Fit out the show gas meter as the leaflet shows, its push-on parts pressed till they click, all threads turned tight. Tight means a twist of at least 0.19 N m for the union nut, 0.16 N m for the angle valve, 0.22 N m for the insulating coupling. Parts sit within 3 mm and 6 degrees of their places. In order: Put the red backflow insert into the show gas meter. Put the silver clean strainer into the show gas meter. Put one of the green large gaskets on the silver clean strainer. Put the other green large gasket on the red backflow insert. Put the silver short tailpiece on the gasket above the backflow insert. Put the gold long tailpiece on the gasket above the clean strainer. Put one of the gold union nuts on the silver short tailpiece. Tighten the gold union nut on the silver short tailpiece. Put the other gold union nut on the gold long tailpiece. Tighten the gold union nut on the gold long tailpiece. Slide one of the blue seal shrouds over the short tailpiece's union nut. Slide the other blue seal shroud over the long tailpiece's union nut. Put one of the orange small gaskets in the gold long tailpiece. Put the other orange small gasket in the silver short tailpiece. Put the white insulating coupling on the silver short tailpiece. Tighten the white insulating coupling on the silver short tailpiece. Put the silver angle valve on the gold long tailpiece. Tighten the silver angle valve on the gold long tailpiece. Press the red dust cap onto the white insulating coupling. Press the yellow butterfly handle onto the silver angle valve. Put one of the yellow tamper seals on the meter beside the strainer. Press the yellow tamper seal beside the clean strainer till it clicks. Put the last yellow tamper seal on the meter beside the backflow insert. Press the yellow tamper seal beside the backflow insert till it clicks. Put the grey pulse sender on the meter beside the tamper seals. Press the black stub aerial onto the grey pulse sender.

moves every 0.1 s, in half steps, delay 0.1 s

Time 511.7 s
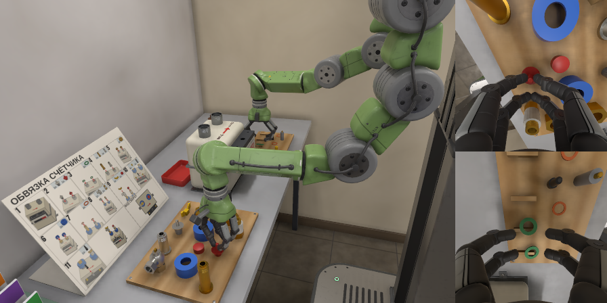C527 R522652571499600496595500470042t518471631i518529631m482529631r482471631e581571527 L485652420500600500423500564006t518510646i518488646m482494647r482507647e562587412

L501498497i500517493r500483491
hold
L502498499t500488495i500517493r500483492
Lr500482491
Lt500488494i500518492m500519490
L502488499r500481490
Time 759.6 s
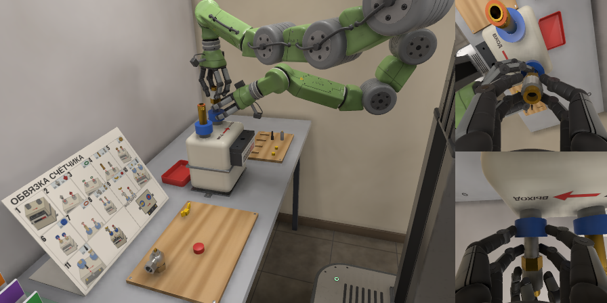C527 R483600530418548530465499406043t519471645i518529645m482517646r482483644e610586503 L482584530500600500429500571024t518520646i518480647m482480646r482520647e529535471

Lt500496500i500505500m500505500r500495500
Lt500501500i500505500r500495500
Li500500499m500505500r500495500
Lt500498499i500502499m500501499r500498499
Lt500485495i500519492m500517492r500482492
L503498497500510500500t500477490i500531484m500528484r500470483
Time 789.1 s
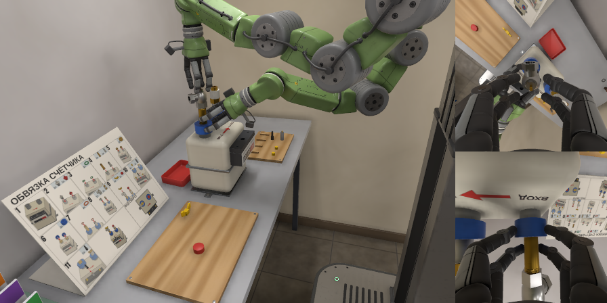C527 R474600504415550516480498402042t518471645i518529646m482517646r482483645e603586501 L471569504500600501450499586036t519527647i518475646m482473647r482526647e528527454

Ri501458480m501457471r501540475 L502500499500388500500e496508506
Rt500528489i501456478m501456469r501542473e500498500 L501500497500390500500e499494503
Ri501456478m501456469r501542473 L504500498500390500500e498494501
Ri501457478m501456469r501542473 L504500498500390500500e497500503
Rt499526491i501460481m501458473r501539477 L502498499500390500500e495500504
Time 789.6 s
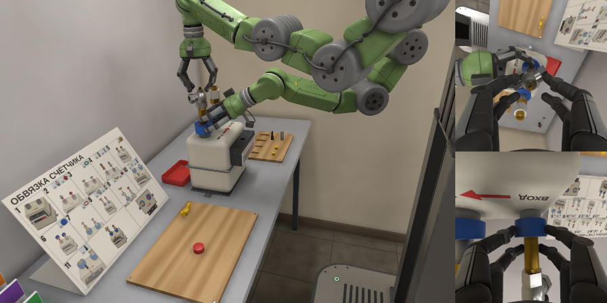C527 R474600504415550516480498402042t519471645i518529646m482517646r482483645e603586501 L471570504499600500400499500037t519527647i518474646m482473647r482526647e527529455

Rt499520494i501467487m501464479r501533483 L501498497500390500500e496500502
Rt499524492i501462483m501461475r501536479 L501498497500390500500e496498502
Rt500527490i501458480m501457471r501540475 L502498499500388500500e494496502
Rt500529489i501457478m501456469r501542473 L502498499500388500500e494496502
Ri501457478m501456469r501542473 L504498498500390500500e496498502
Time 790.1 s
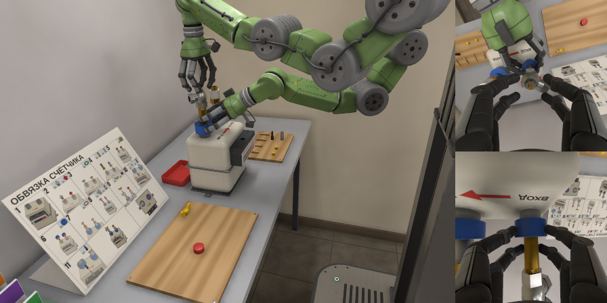C527 R474600504415550516480498402042t518471645i518529646m482517646r482483645e603586501 L471569504499600499450499413037t519527647i518474646m482473647r482526647e527529455

Ri501457478m501456469r501542473 L503500497500398500500e496500500
Ri501457478m501456469r501542473 L501500497502414499500
L502510499502442499500e498508501
L502532499500472500500e503518497
L504538498500518500500e503518497
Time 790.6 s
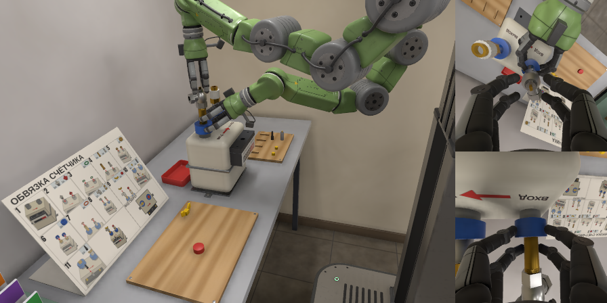C527 R474600504415550516480498402042t518471645i518529646m482517646r482483645e603586501 L471571504500600499523499403037t519527647i518474646m482473647r482526647e527530456

Re498502501 L501520497500570500500e505500496
L501502497501600502500
L502500499500610500500
Rt500525491i501460482m501459473r501538477 L502500499500612500500
Rt500529489i501457478m501456469r501542473 L502500499500610500500e501496497
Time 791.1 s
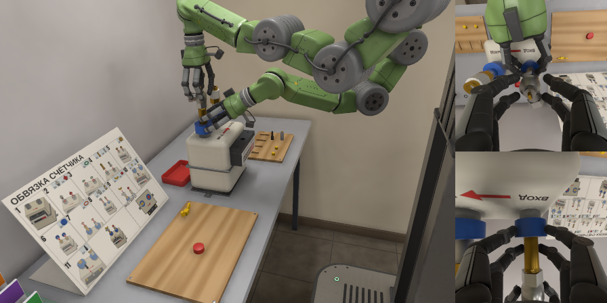C527 R474600504415550516480498402042t518471645i518529646m482517646r482483645e603586501 L471575504500600499451499413037t519527647i518474646m482473647r482527647e528529455

Ri501457478m501456469r501542473e500498500 L502500499500610500500e498506501
Ri501457478m501456469r501542473 L502500499500610500500e496510502
Ri501457478m501456469r501542473 L504500498500610500500
L504500498500612500500e501496497
L502500499500612500500e500500500
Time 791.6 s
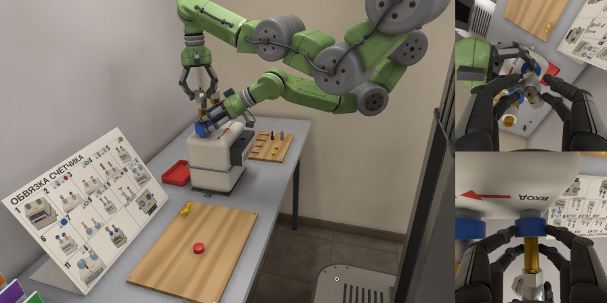C527 R474600504415550516480498402042t519471645i518529646m482517646r482483645e603586501 L471575504499600500400499498037t519527647i518474646m482473647r482528647e529529454

Re500496500 L502500499500612500500e496504502
L504500498500610500500e494504502
L504500498500610500500e496504502
L503500497500612500500r500497500e496502502
L501500497500610500500r500497499
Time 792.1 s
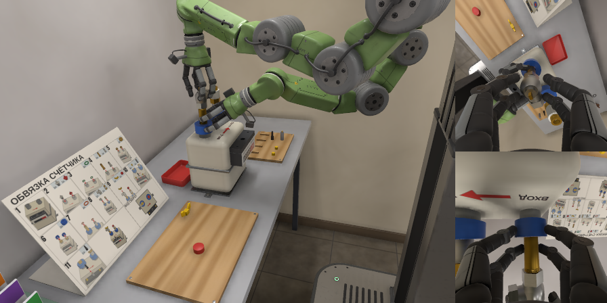C527 R474600504415550516480498402042t519471645i518529646m482517646r482483645e603586501 L472576504500600501448499586037t519527647i518474646m482473647r482528647e528530454

L501500497500586500500e500492500
L501500497500542500500r500496499
Ri501457478m501456469r501541473
Ri501457478m501456469r501541473 L501498497
Ri501457478m501456469r501541474
L503486497500492500500r500496500
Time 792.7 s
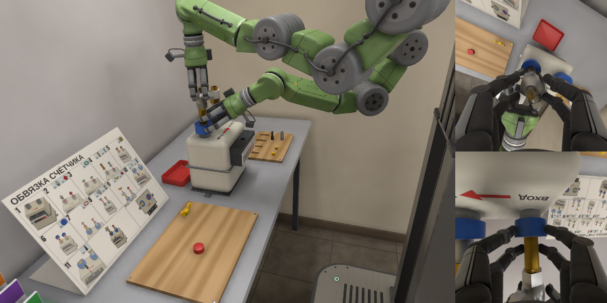C527 R474600504415550516480498402042t519471645i518529645m482517646r482483645e603586501 L471576504501600501495499600037t519527647i518474646m482473647r482528646e528528454

Ri501457478m501456469r501541474 L503464497500476500500
Ri501457478m501456469r501541474 L502458499500448500500
Ri501457478m501456469r501542474 L502476499498416501500r500501500
Rt499526491i501460481m501458473r501539477 L502494499498398501500r500502500
Rt499527490i501458480m501457471r501540476 L502500499500392500500
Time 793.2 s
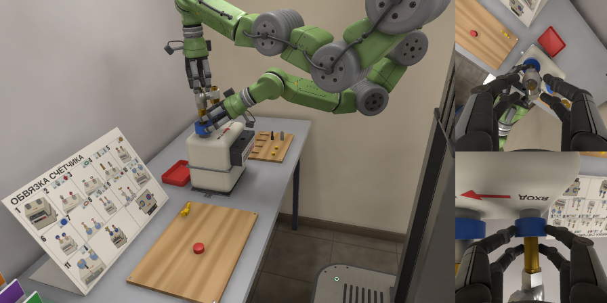C527 R474600504415550516480498402042t519471645i518529646m482517646r482483645e603586501 L472570504500600500458500591037t519527647i518474646m482473647r482524646e528527454

Rt499529489i501457478m501456469r501541474 L504500498500390500500r500502500e496510502
Ri501457478m501456469r501541474 L503500497500388500500r500501500e498500501
Ri501457478m501456469r501541474 L502498499500388500500e496500502
Ri501457478m501456469r501541474 L501500497500390500500e494502502
Ri501457478m501456469r501541474 L502498499500390500500e496498502
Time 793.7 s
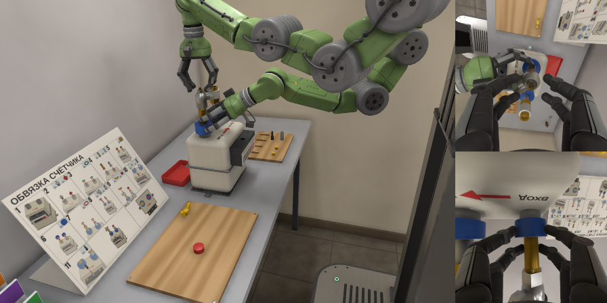C527 R474600504415550516480498402042t518471645i518529646m482517646r482483645e603586501 L472570504500600500400500510037t519527647i518474646m482473647r482527646e527530455

Ri501456478m501456469r501541474 L502498499500390500500e496496502
Ri501456478m501456469r501541474 L502498499500390500500e496498502
L501498497500388500500e498498501
L501498497500388500500e498498501
L502498499500390500500e498498501
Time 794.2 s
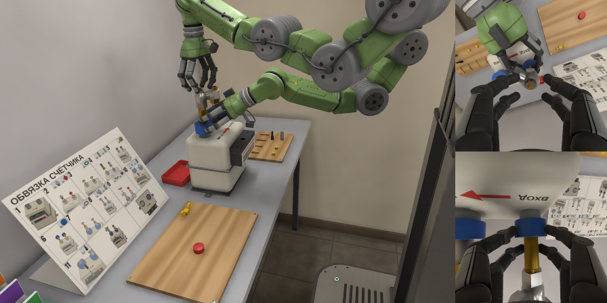C527 R474600504415550516480498402042t518471645i518529646m482517646r482483645e603586501 L472570504500600500441499419037t519527647i518474646m482473647r482527646e527529455

L504500498500396500500e496498502
L504500498500406500500e496500502
L501512497500430500500e499508498
L501532497500468500500e501516497
L501536497500518500500
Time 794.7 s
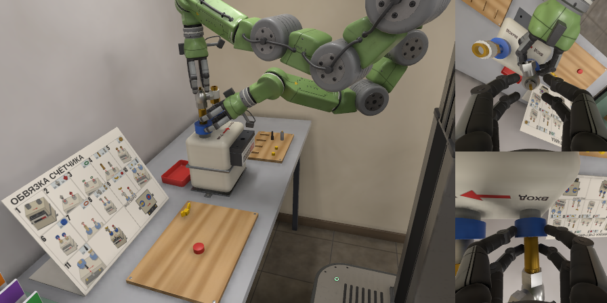C527 R474600504415550516480498402042t518471645i518529646m482517646r482483645e603586501 L472571504500600499526499403037t519527647i518474646m482473647r482527646e527529455

L502520499500570500500
L502504499501600502500
L504500498502610499500
L504500498500612500500i500500501e501492497
L501498497500610500500e502498499
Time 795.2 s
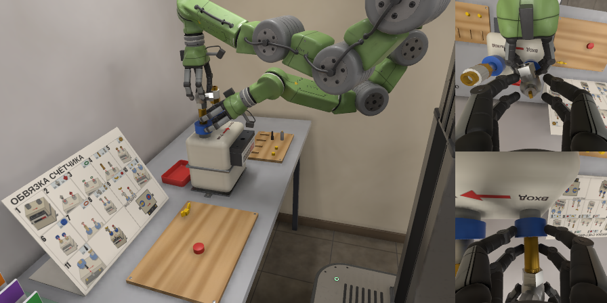C527 R474600504415550516480498402042t518471645i518529646m482517646r482483645e603586501 L472576504500600500465500406038t519527647i518473646m482473647r482527646e528529454

L501500497500610500500e500500500
L501500497500610500500e500502500
L503500497500610500500e500502500
L501500497501612502500e500502500
L502500499501612502500e500502500
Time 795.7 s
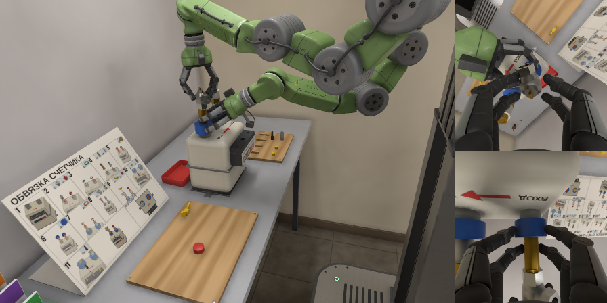C527 R474600504415550516480498402042t518471645i518529646m482517646r482483645e603586501 L472576504500600500402500483039t519527647i518472647m482473647r482527646e528529454

L502500499500612500500i500502499e500502500
L501500497500610500500
Re500498500 L501500497500610500500e497500499
L501498497501612502500e496506502
L502498499501612502500i500502500e498504501
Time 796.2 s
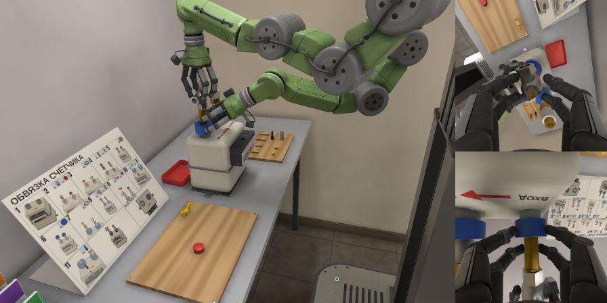C527 R474600504415550516480498402042t518471645i518529646m482517646r482483645e602586501 L472576504500600500435500576038t519527647i518473646m482473647r482527646e528529454

L502486499500578500500e494496502
L502464499500518500500
L500460500500460500500
L502478499500416500500i500499500
L502496499500394500500i500499500
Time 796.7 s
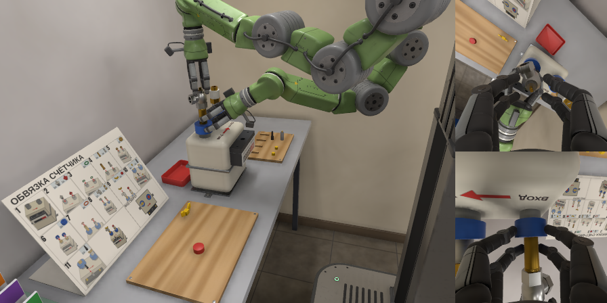C527 R474600504415550516480498402042t518471645i518529646m482517646r482483645e603586501 L472570504500600500471500596037t519527647i518474647m482473647r482527646e528527454

L502498499500390500500e497510503
L502498499500390500500e498500501
L501498497500390500500e498500501
L503500497500390500500e498502501
L502498499500390500500e498500501
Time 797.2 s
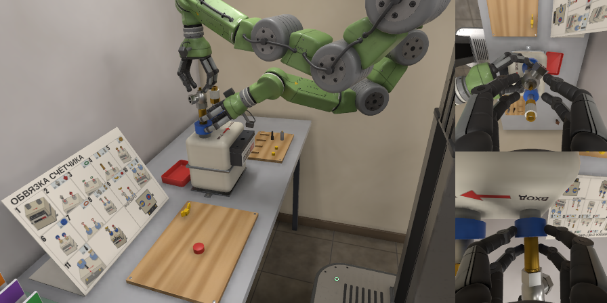C527 R474600504415550516480498402042t518471645i518529646m482517646r482483645e603586501 L472570504500600500403500526037t519527647i518473647m482473647r482527646e527529455

L502500499500390500500e499498503
L502500499500388500500e498498501
L502498499500388500500e496498502
L501498497500388500500e496500502
L501498497500390500500e496498502
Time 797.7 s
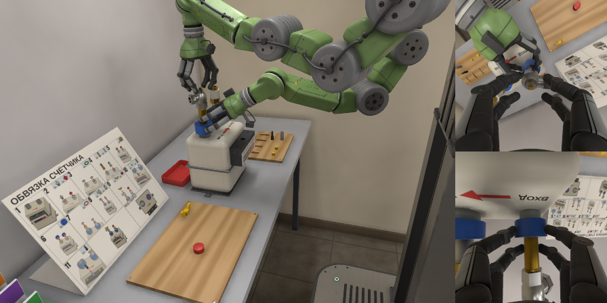C527 R474600504415550516480498402042t518471645i518529646m482517646r482483645e603586501 L472570504499600500429499429037t519527647i518473647m482473647r482527646e527529455

L502498499500390500500e498496501
L502498499500398500500
Re498502501 L502498499500414500500e498500501
L501512497500442500500
L503534497500474500500
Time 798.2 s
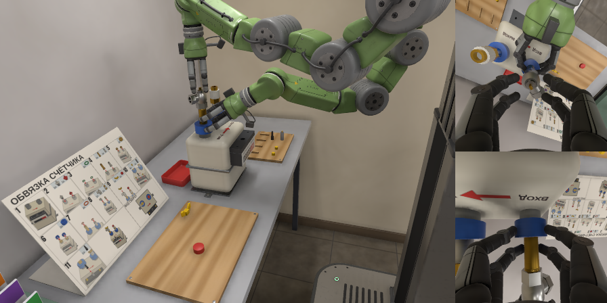C527 R474600504415550516480498402042t518471645i518529646m482517646r482483645e603586501 L472570504500600499517499401037t519527647i518473647m482473647r482527646e527529456

L504538498500518500500
L502520499500568500500
L502504499502600499500
L501500497502610499500
L501500497500610500500
